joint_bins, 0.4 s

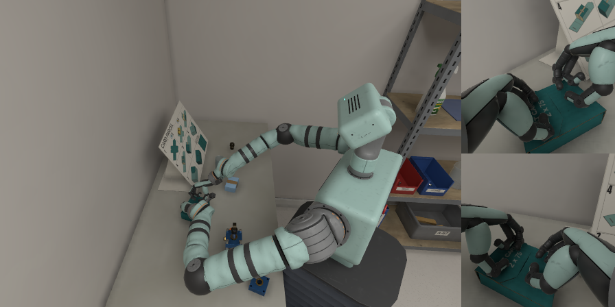R joints 83 16 -99 59 82 -15 72, 558 123 50, -17 55 -82, 96 30 0, 4, tips 15 28 90, 15 51 91, 6 36 62. L joints 49 53 -65 98 38 -49 117, 548 159 37, 16 -51 -84, -96 -29 0, 14, tips 14 -21 90, 14 -58 91, 5 -37 62. Torso joints 306. Base. Camera -22 689 958, 46 -64 -62, -80 -60 3

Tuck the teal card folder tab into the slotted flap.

152 158 124 163 125 94 146 13 128 128 128 128 128 128 128 128 128 128 129 128 130 129 127 128 51 128 129 128 128 128 128 128 128 128 128 128 128 128
